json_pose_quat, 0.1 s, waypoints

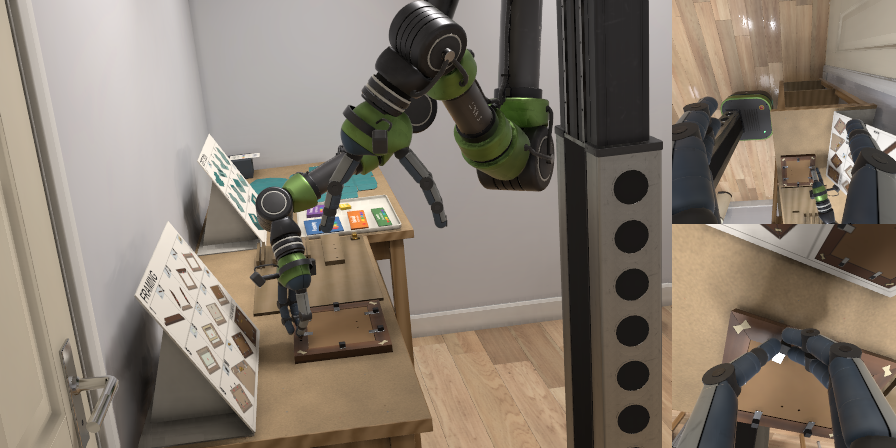R 504 6 848, 5 0 -100, 41 -91 2, 3, tips 0 -12 146, 12 6 145, -12 10 147. L 358 497 1192, 2 2 -100, 99 -14 2, 126, tips 0 75 145, 12 -74 147, -12 -74 147. Base. Camera 451 1565 1502, -3 -96 -28, -99 6 -11
{"right": {"position": [0.504, 0.006, 0.848], "rotation": [0.007, 0.977, 0.209, 0.026], "gripper": 0.003, "thumb": [0.000, -0.012, 0.146], "index": [0.012, 0.006, 0.145], "middle": [-0.012, 0.010, 0.147]}, "left": {"position": [0.358, 0.497, 1.192], "rotation": [0.000, -0.755, -0.656, -0.014], "gripper": 0.126, "thumb": [0.000, 0.075, 0.145], "index": [0.012, -0.074, 0.147], "middle": [-0.012, -0.074, 0.147]}, "base": [0.000, 0.000, 0.000]}

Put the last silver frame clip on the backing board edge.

{"right": {"position": [0.505, 0.005, 0.846], "rotation": [0.009, 0.977, 0.212, 0.024], "gripper": 0.000, "thumb": [0.000, -0.008, 0.144], "middle": [-0.012, 0.004, 0.144]}, "left": {"position": [0.358, 0.496, 1.192], "rotation": [0.000, -0.757, -0.653, -0.014]}}
